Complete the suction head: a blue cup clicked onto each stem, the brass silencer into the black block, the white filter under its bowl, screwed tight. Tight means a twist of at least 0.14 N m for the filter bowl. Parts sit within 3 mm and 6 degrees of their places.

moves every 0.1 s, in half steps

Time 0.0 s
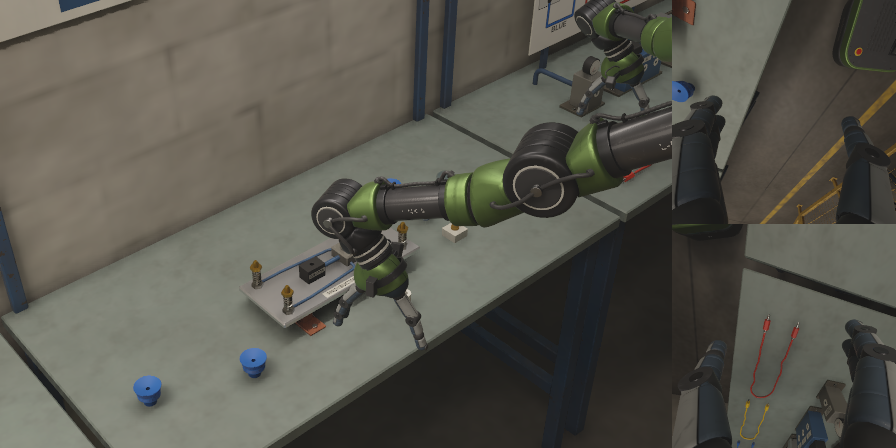C537 R653776714500600500412500547126t500425646i512574647m488574647e669694645 L516775541500600500588500453126t500575645i512426647m488426647e571681517

R502496496 L504496495
L504496495 B502502500
B507507500
B515513500
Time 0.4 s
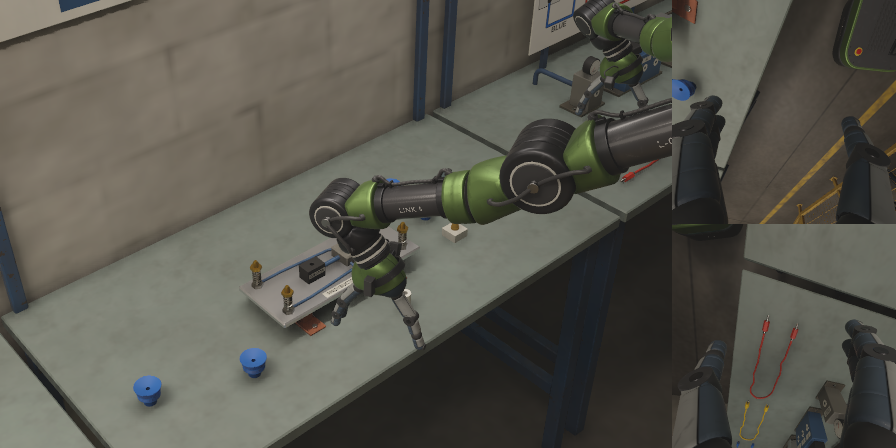C537 R652776713500600500412500547126t500425646i512574647m488574647e667694644 L514775541500600500588500453126t500575645i512426647m488426647e569680517

B523520500
B530527501
R492498495 B537533501
B542538501
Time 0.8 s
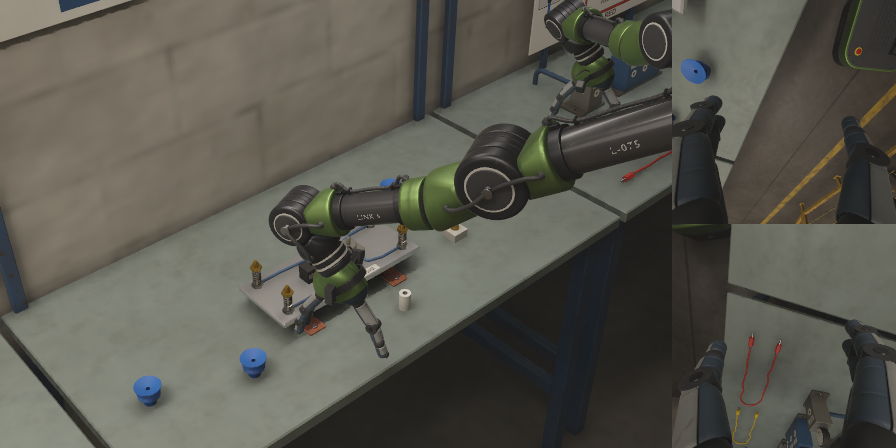C537 R636776709500600500412500547126t500425646i512574647m488574647e651693641 L499775537500600500588500453126t500575645i512426647m488426647e553679513

B546541500
B549544500
B551545501
B551546501
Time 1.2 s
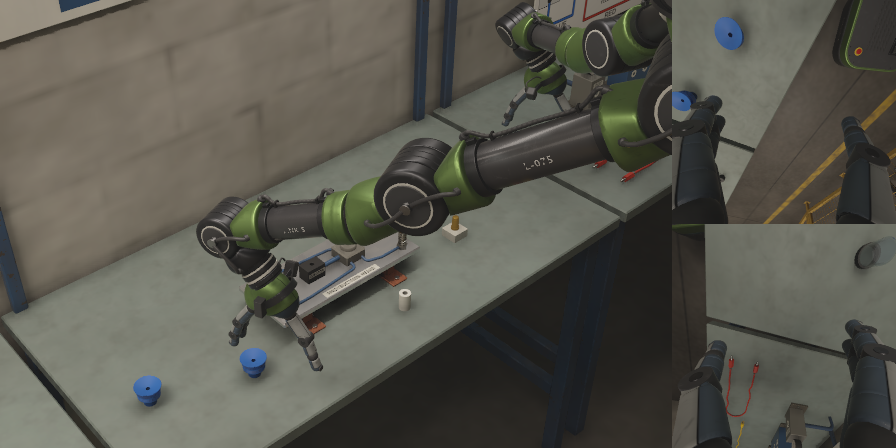C537 R606776702500600500412500547126t500425646i512574647m488574647e625693634 L469775529500600500588500453126t500575645i512426647m488426647e527680506

B551545501
B549544500
B547542501
B542538501
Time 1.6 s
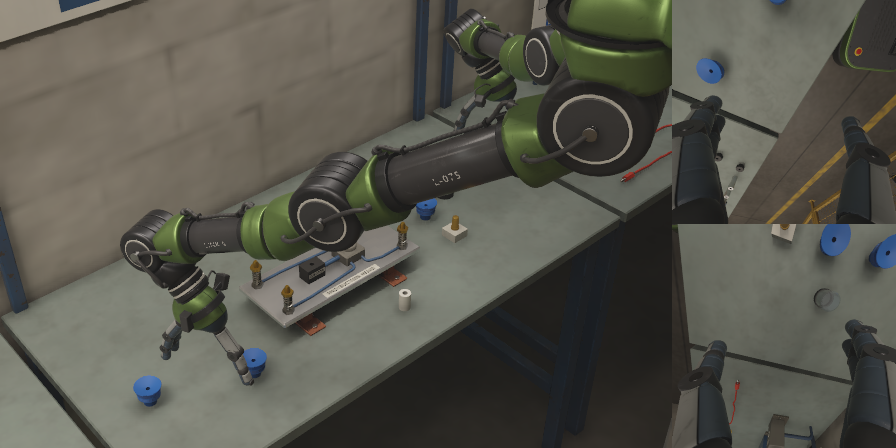C537 R579776695500600500411500546126t500425646i512574647m488574647e598693627 L442776522500600500589500454126t500575645i512426647m488426647e501680499

B537533501
B531528500
B525522500
B517515500
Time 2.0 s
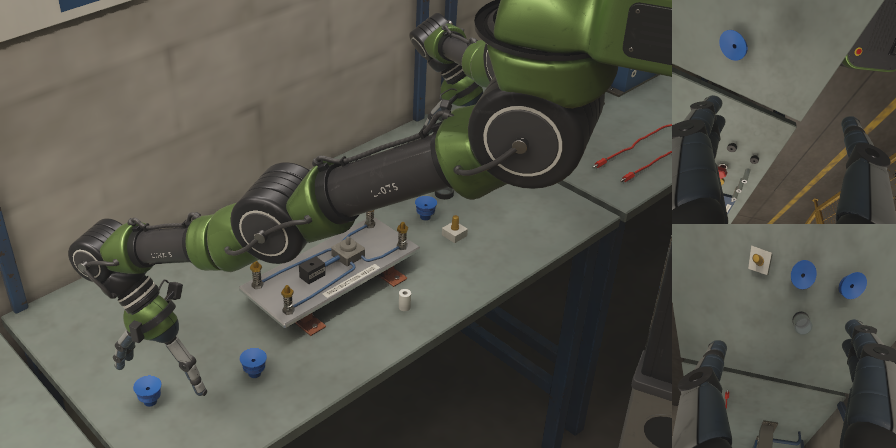C537 R563775691500600500411500546126t500425646i512574647m488574647e580694623 L426776518501600500589500454126t500575645i512426647m488426647e483681494

B509508500
hold
hold
hold
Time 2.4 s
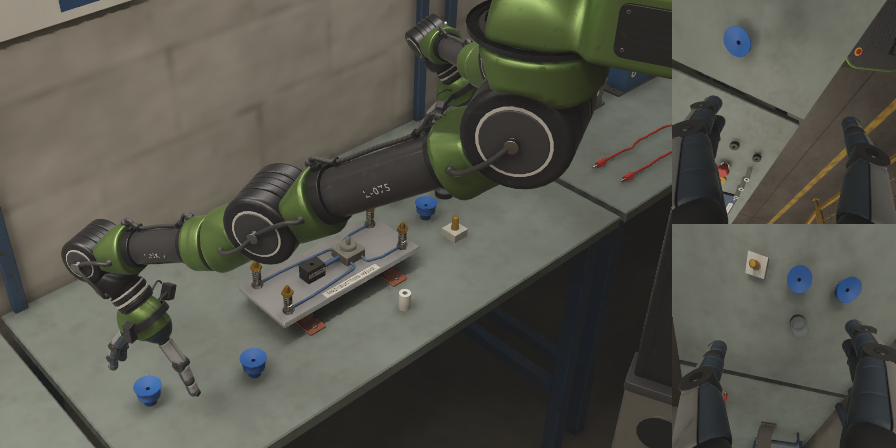C537 R562776691500600500411500546126t500425646i512574647m488574647e577694622 L425775517500600500589500454126t500575645i512426647m488426647e480681494

hold
hold
hold
hold
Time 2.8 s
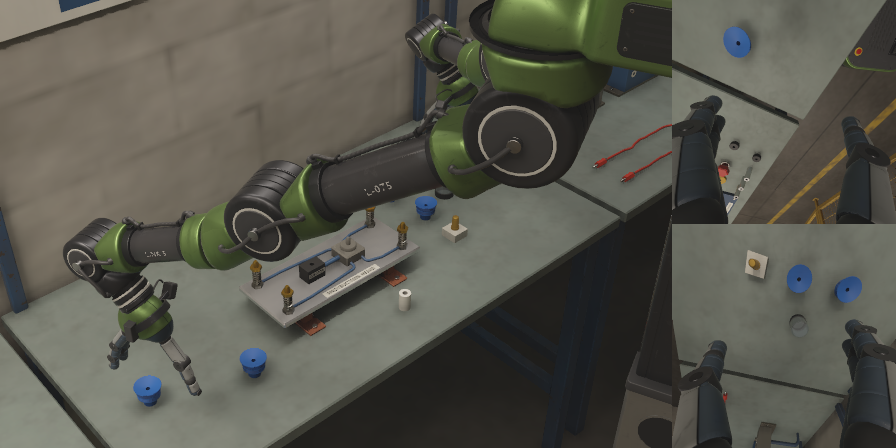C537 R561776691500600500411500546126t500425646i512574647m488574647e577693622 L425775518500600500589500454126t500575645i512426647m488426647e480680494

hold
hold
hold
hold
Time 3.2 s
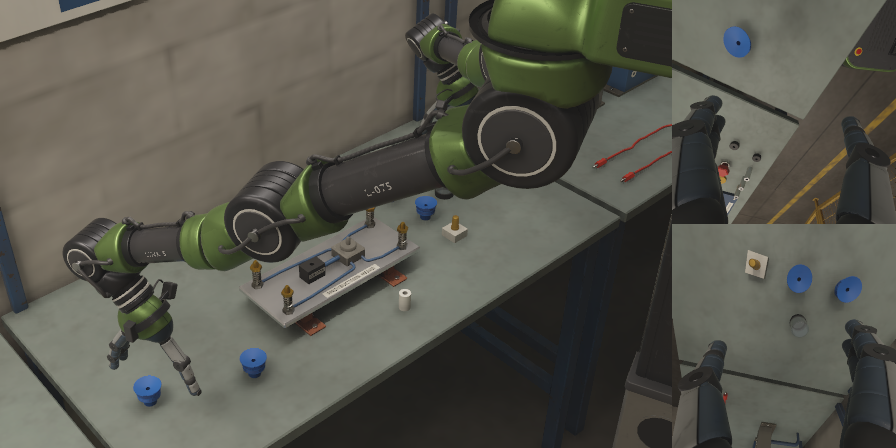C537 R561776691500600500411500546126t500425646i512574647m488574647e577693622 L425775518500600500589500454126t500575645i512426647m488426647e480680494

hold
hold
R517492504 L490490507506504506500t500496500i500504500m500504500
R536484515 L476480518512512511500t500488500i500512500m500512500
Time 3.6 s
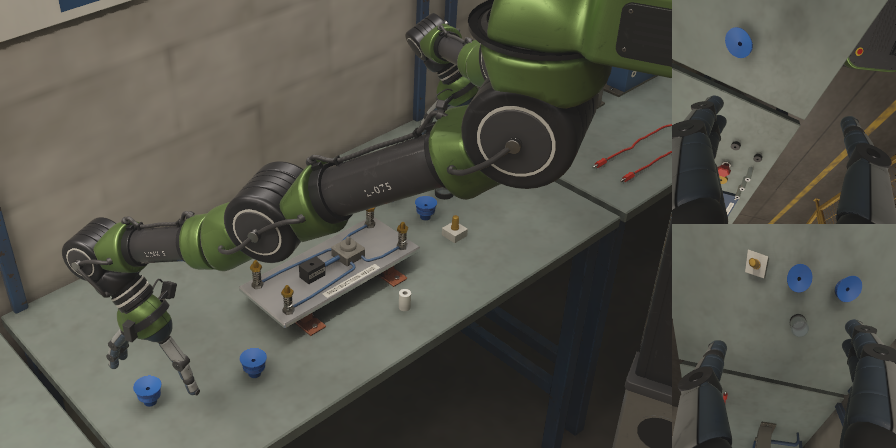C537 R562775691500600500411500546126t500425646i512574647m488574647e577693622 L424775518499600501588501453126t500572646i512429647m488429647e480680494

R563476528 L463470538524524518500t500488500i500512500m500512500
R584468541 L457462554531538523500t500489500i500511500m500511500
R598464548 L459460565537554524500t500489500i500511500m500511500
R605462551 L463458572540564524500t500489500i500511500m500511500
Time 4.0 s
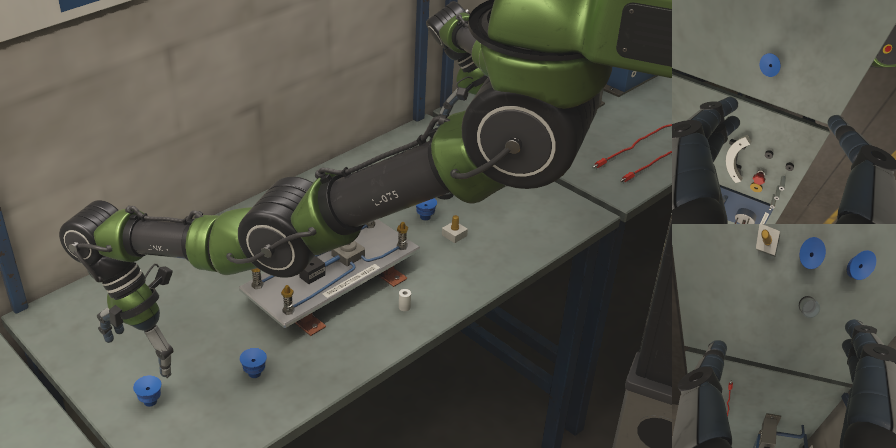C537 R574771698500600500411500546126t500425646i512574647m488574647e582692625 L417770527490598518576519438095t500557646i512444647m488444647e484686493

R600464547 L472458571539572523500t500489500i500511500m500511500
R588468541 L480458568536576522500t500489500i500511500m500511500
R571472533 L490460561530580521500t500489500i500511500m500511500
R554478525 L495460555526580521500t500494500i500505500m500505500
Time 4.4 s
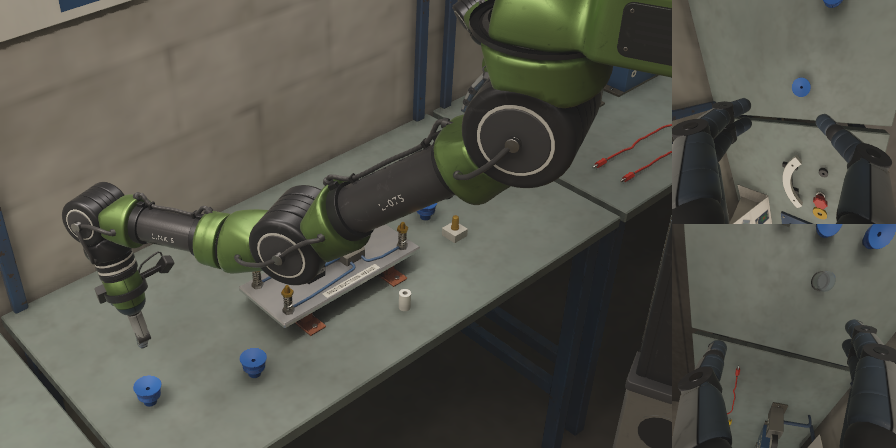C537 R588767705500600500411500546126t500425646i512574647m488574647e588688630 L414764539491591540543539419069t500544646i512457647m488457647e487689493

R533484514 L503464548521582522500t500498500
R520490506 L506464542519582521500t500494499i500505499m500505499
L508466535514584522500t500484497i500512498m500512498
L511470528511584521500t500496500i500503500m500503500
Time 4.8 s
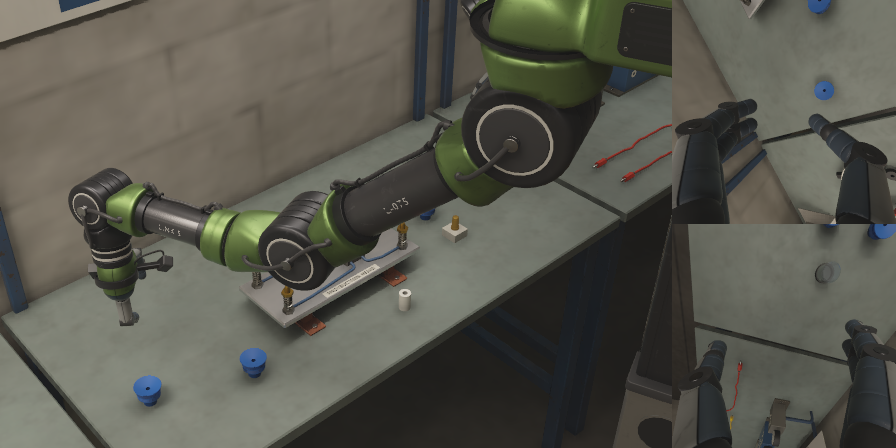C537 R591766707500600500411500546126t500425646i512574647m488574647e590687632 L414758546501587550500550413051t500533644i512465646m488465646e490692493

L512472523507584522500t500505501i500497501m500497501
L514474517502584522500
L511476510499584524500t500505500i500497500m500497500
L509480503495584525500
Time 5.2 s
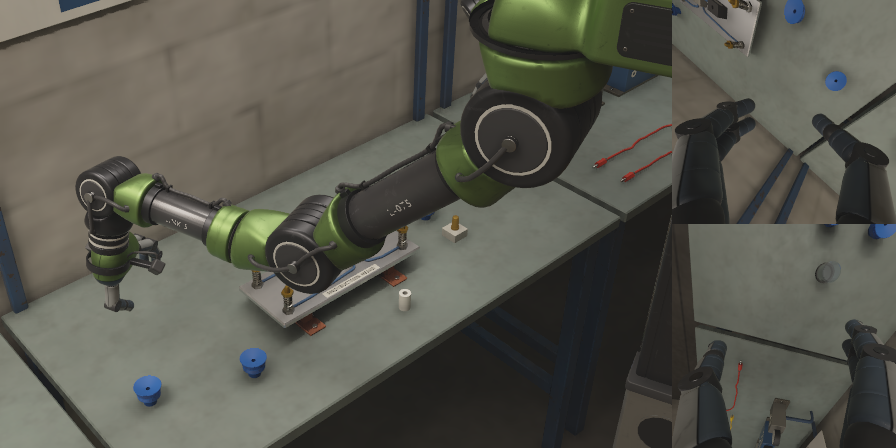C537 R591766707500600500411500546126t500425646i512574647m488574647e590686632 L416754549513587548457549424063t500541646i512460647m488460647e492694494

L508484497492584524500
L503486493489582526500
L500488488486582526500
L496488486482580528500
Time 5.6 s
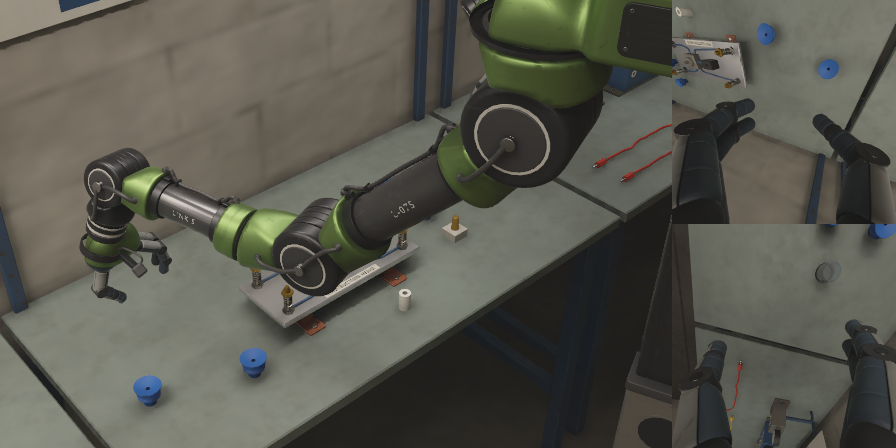C537 R591766707500600500411500546126t500425646i512574647m488574647e590687632 L417753548520592535422536449064t500541645i512460647m488460647e494695494

L490490480478580529500
L486492478476578530500
L481494479475572528500
L480498480474566526500
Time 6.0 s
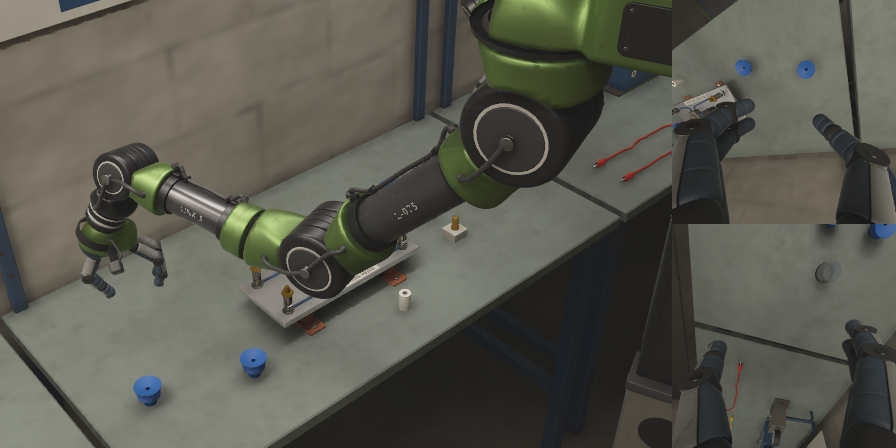C537 R591766707500600500411500546126t500425646i512574647m488574647e590687632 L414752545516598515403519482064t500541645i512460647m488460647e497697495

L481502481477556524500
L482508483480546520500
L486512485485534514500
L491516489490522511500
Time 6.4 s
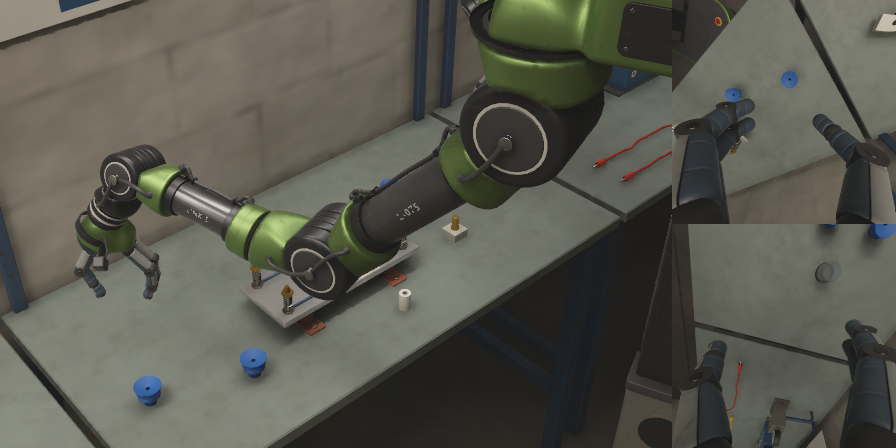C537 R591766707500600500411500546126t500425646i512574647m488574647e590687632 L411753543508600501400508505064t500541645i512460647m488460647e498698495

L497514492494512506500
hold
hold
hold
L501498497
